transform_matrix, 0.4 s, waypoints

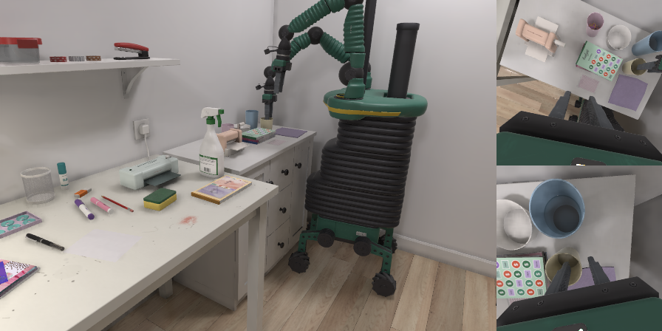R 537 -36 828, 0 0 -100, 0 -100 0, 41. L 393 239 1030, 10 0 -99, 0 -100 0, 40. Base. Camera -137 1832 1241, 37 -86 -34, -92 -40 2
right matrix: 1.000 -0.003 -0.002 0.537 -0.003 -1.000 -0.003 -0.036 -0.002 0.003 -1.000 0.828; gripper: 0.041
left matrix: 0.995 -0.002 0.101 0.393 -0.002 -1.000 0.003 0.239 0.101 -0.003 -0.995 1.030; gripper: 0.040
base: 0.000 0.000 0.000

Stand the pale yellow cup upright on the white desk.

right matrix: 1.000 -0.003 -0.001 0.537 -0.003 -1.000 -0.002 -0.036 -0.001 0.002 -1.000 0.829; gripper: 0.004
